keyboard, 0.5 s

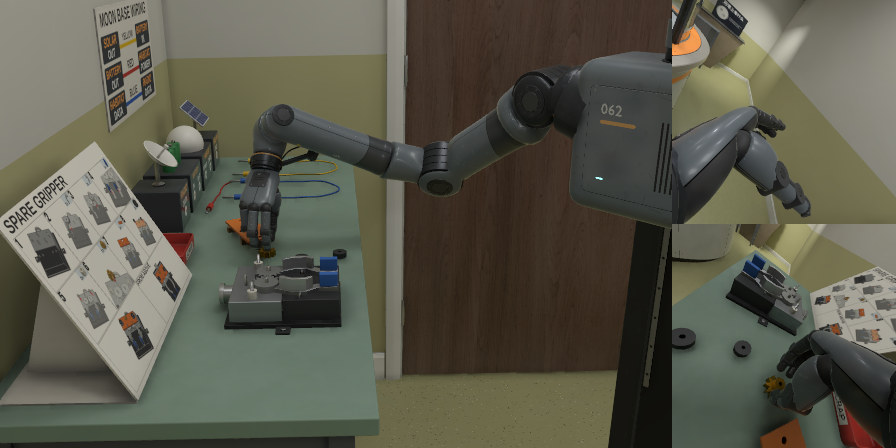R -148 539 1399, 0 100 0, -25 0 -97, 28, tips 17 25 124, 26 69 125, 6 69 124, -13 41 67. L 413 275 680, -98 21 5, 5 -3 100, 96, tips 17 13 122, 29 -106 123, 6 -107 125, -18 -107 121. Camera 1396, -1 34 94, 100 2 0

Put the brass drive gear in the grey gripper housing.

R> f9 x2 thumb 0 3 0 index -1 -3 0 middle 0 -3 0
